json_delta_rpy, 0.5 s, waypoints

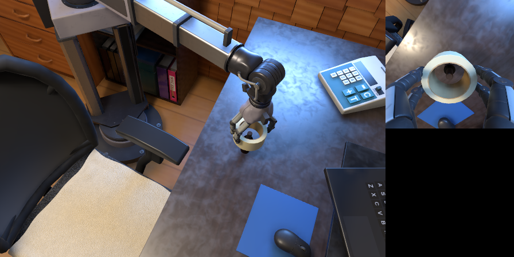R 741 363 865, 0 0 -100, 0 100 0, 88, tips 18 -53 147, 18 51 147, -18 53 147, -18 -53 147. Camera 1171 -15 1684, -51 21 -83, 37 93 1

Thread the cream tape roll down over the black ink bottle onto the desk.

{"arm": {"position": {"x": 0.1, "y": 0.0, "z": -58.1}, "grip": 0.58, "thumb": {"thumb_x": -1.3, "thumb_y": 17.1, "thumb_z": 0.0}, "index": {"index_x": 2.0, "index_y": -25.9, "index_z": -2.0}, "middle": {"middle_x": 2.0, "middle_y": -28.0, "middle_z": -2.0}, "ring": {"ring_x": 2.0, "ring_y": 29.0, "ring_z": -2.0}}}
